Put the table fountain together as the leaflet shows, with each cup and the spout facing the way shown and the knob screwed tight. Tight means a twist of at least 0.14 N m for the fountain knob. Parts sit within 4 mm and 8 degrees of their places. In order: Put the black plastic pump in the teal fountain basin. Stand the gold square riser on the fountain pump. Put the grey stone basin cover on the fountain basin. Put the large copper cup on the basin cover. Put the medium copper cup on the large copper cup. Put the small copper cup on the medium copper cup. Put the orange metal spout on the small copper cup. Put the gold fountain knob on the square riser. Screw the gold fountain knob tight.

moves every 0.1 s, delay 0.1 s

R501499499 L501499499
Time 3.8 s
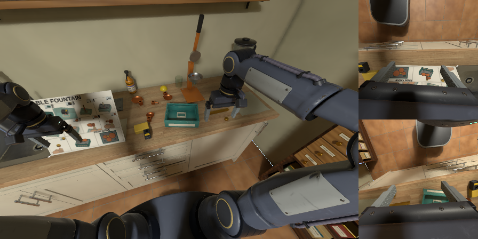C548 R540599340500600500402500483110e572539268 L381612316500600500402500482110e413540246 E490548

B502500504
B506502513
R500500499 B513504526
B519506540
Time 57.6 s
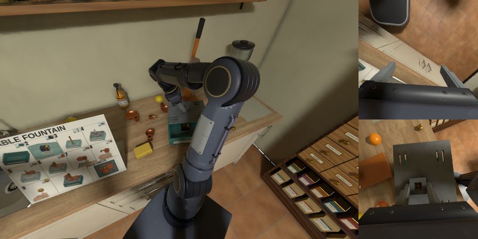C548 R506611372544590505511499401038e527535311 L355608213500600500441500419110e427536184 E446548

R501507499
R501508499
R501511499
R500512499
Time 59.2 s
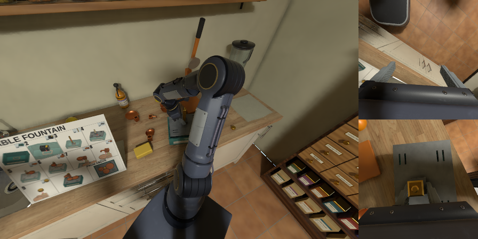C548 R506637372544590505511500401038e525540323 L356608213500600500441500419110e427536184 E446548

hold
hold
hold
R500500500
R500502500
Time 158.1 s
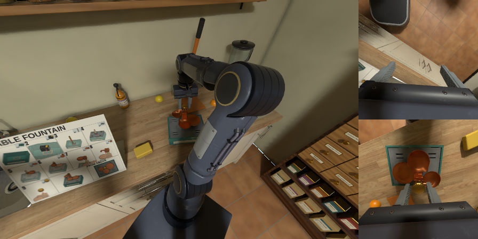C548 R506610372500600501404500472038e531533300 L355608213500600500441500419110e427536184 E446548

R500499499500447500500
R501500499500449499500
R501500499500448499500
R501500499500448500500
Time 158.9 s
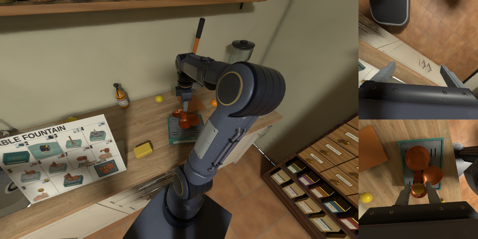C548 R507610372500600500522500402038e532534301 L355608213500600500441500419110e427536184 E446548

R501500499500448500500
R501500499500449500500
R500500499500448500500
R500499499500454500500
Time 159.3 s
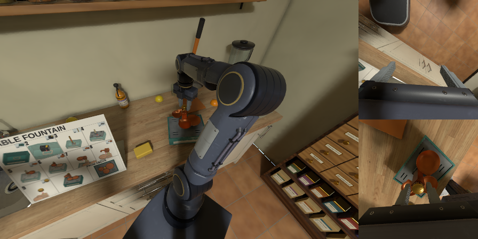C548 R507610372500600500583500445038e532534301 L355608213500600500441500419110e427536184 E446548

R501499500500463500500
R501499500500477501500
R501500499500490501500
hold
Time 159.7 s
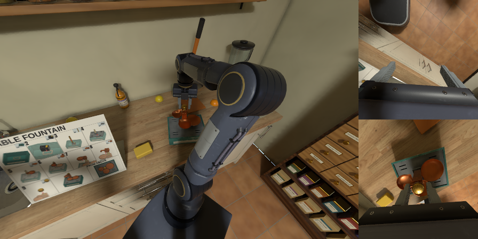C548 R507610373500600500600500494038e533534301 L355608213500600500441500419110e427536184 E446548

hold
hold
R501499500500500500496
hold
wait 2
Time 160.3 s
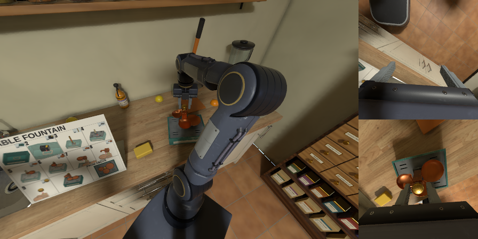C548 R507610373500600500600500497038e533534301 L355608213500600500441500419110e427536184 E446548

R500500499500500500496
hold
R501499499500500500496
R501499499
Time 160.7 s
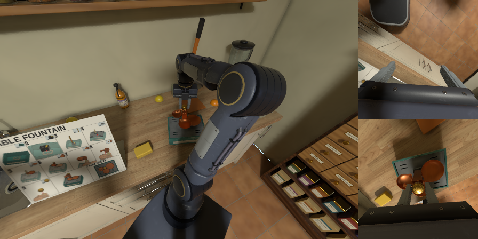C548 R507610373500600500600500497027e533534301 L355608213500600500441500419110e427536184 E446548

R501499499501500500496
hold
hold
hold
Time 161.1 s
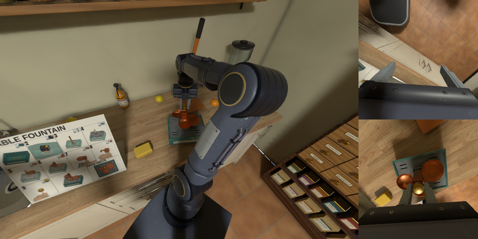C548 R507610372500600500600500497027e533534301 L355608213500600500441500419110e427536184 E446548

R501499500500506500500
R501500499500516500500
R501500499500529500500
R501500499500541500500
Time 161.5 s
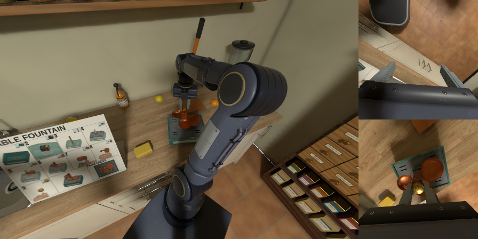C548 R507610372500600500598500481027e533534301 L355608213500600500441500419110e427536184 E446548

R501500499500549500500
R501500499500551500500
R501500499500552500500
R500500499500551500500
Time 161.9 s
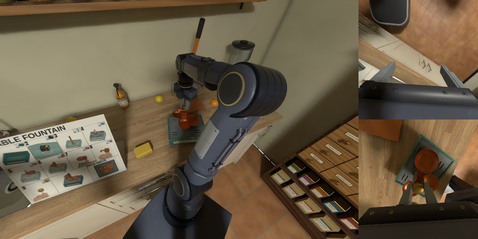C548 R507610372500600500564500423027e532534301 L355608213500600500441500419110e427536184 E446548

R500500500500553500500
R501500500500552500500
R501500500501553501500
R501500500501552500500
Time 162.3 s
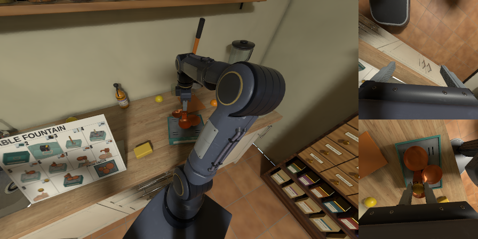C548 R507610372500600500493500400027e532534301 L355608213500600500441500419110e427536184 E446548

R501500500500551500500
R501500500500552500500
R501500500500553500500
R501500499501551500500e496499498
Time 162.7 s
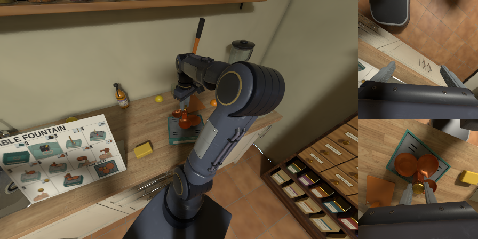C548 R506610372500600500426500432027e532534301 L355608213500600500441500419110e427536184 E446548

R501500499501552500500
R501499500500552500500
R501499500500551500500
R501499500500551500500
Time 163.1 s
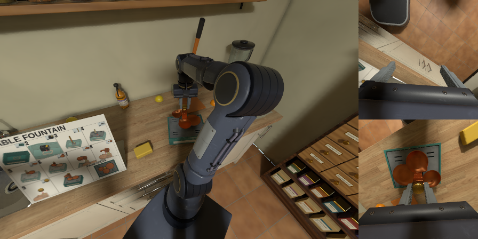C548 R506610373500600500400500501027e530533300 L355608214500600500441500419110e427536184 E446548

R501499499501552500500
R501500499501553500500
R501500499500551500500
R501500500500552500500
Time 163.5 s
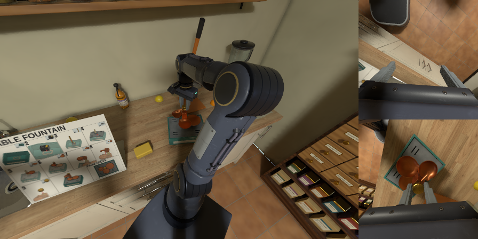C548 R506610372500600500428500569027e530533300 L355608213500600500441500419110e427536184 E446548

R501500500500551500500
R501500499501552500500
R501500499501551500500
R501500500501553501500
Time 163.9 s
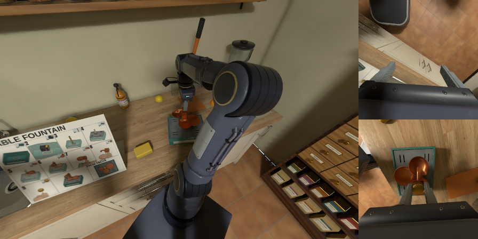C548 R506610372500600500495500600027e530533300 L355608213500600500441500419110e427536184 E446548

R501500500500552501500
R501500500500552500500
R501500500500546500500
R501500500501536500500
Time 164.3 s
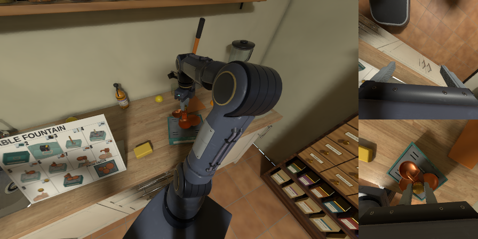C548 R507610373500600499564501577027e529533300 L355608213500600500441500419110e427536184 E446548

R501500500501523500500
R501500500500510500500
R501500500500503500500
hold
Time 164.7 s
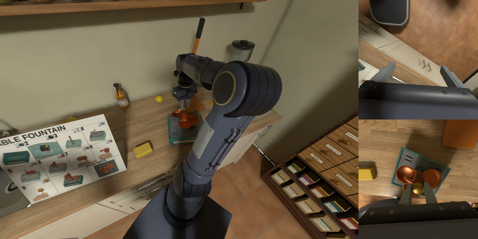C548 R507610373499600500583501556027e529533300 L355608213500600500441500419110e427536184 E446548

R501500499
R501500499500500500514
R501500499500500500511
hold
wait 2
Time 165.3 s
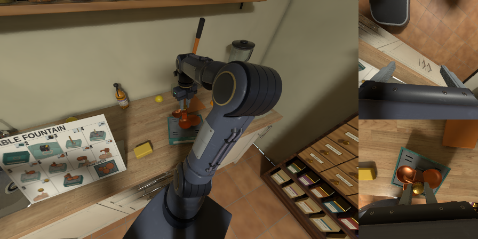C548 R507610373499600500583501556028e529533300 L355608213500600500441500419110e427536184 E446548

hold
R501499500500494500500
R500500500500484500500
R500500499500471500500
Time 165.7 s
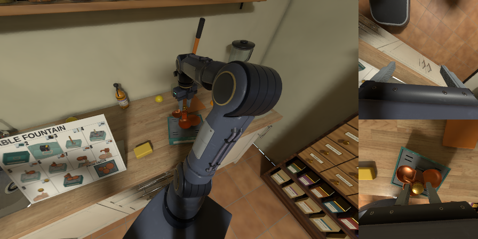C548 R507610373500600500581501558038e529533300 L355608213500600500441500419110e427536184 E446548

R501500499501459500500
R501499499501451500500
R501499499500449500500
R501499499500448500500
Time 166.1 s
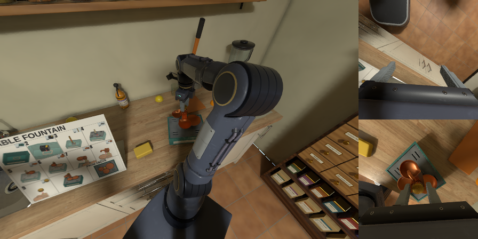C548 R507610373500600500540500592038e530533300 L355608213500600500441500419110e427536184 E446548

R501500500500449500500
R501500500500449500500
R501499500500448500500
R500499499500449500500
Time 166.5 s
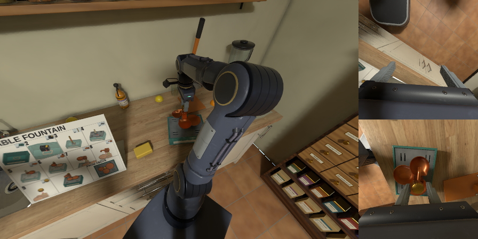C548 R506610373500600500465500594038e530533300 L355608213500600500441500419110e427536184 E446548

R500499499500448500500
R501500499500448500500
R501499499500449500500
R501499499500449500500
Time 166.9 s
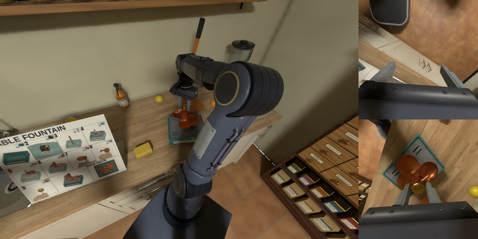C548 R506610373500600500410500544038e531533300 L355608213500600500441500419110e427536184 E446548

R501499499500448500500
R501500499500448500500
R501500499500448500500
R501499499501448500500
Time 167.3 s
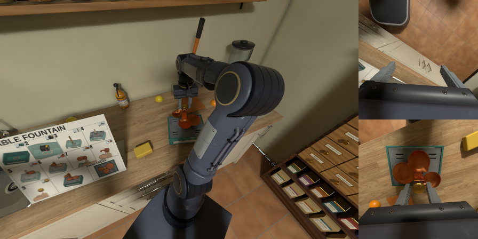C548 R506610372500600500404500472038e531533300 L355608213500600500441500419110e427536184 E446548

R501499499501447500500
R500499500500448500500
R501500500500448499500
R501500500500449500500
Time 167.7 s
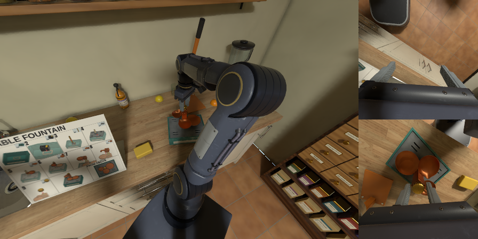C548 R506610372500600500450500414038e532533300 L355608213500600500441500419110e427536184 E446548

R501500499500448500500
R501499499500449500500
R501500499500447500500
R501500499500448500500
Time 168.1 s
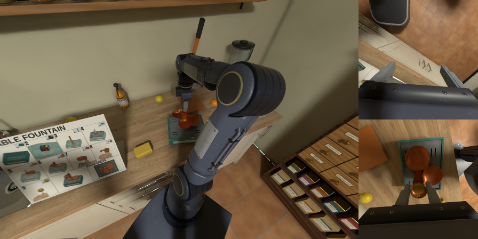C548 R507610372500600500522500402038e532534301 L355608213500600500441500419110e427536184 E446548

R500499499501449500500
R501499499501448500500e498499498
R501499500500447500500
R501500500500453500500
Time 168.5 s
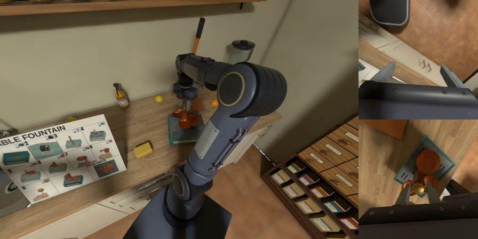C548 R507610372500600501583500444038e532534300 L355608213500600500441500419110e427536184 E446548

R500499500500463500500
R501499499500478500500
R501499499500490500500
hold
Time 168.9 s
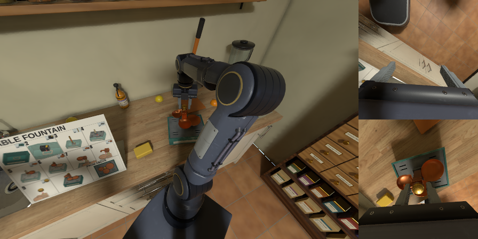C548 R507610373500600500600500494038e532534301 L355608213500600500441500419110e427536184 E446548

hold
R501500499500500500497
hold
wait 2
R501499500500500500497
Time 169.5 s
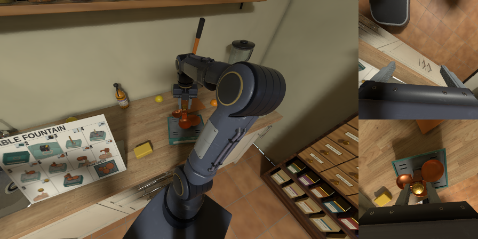C548 R507610372500600500600500497035e532534301 L355608213500600500441500419110e427536184 E446548

hold
R501500499500500500497
hold
R500499499500500500497
